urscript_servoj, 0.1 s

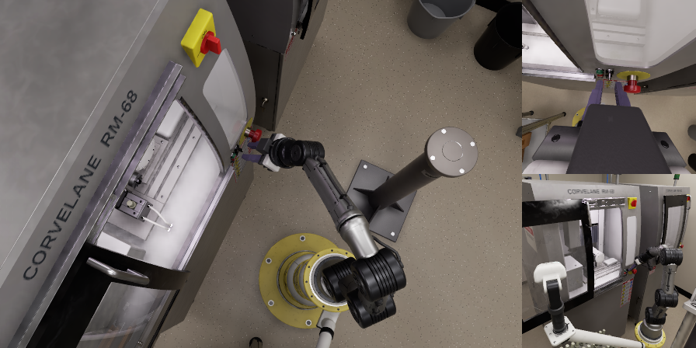R joints 41 -17 28 106 35 41 -63, 349 -182 80, 57 1 -82, 1 -100 0, 22. Camera 195 95 1236, 9 -20 -98, -90 -43 1
servoj([0.7108, -0.2969, 0.4846, 1.8500, 0.6101, 0.7179, -1.1041])
rq_move(184)

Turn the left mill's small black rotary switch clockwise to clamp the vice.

servoj([0.6858, -0.2737, 0.5132, 1.8462, 0.6348, 0.6651, -1.1202])
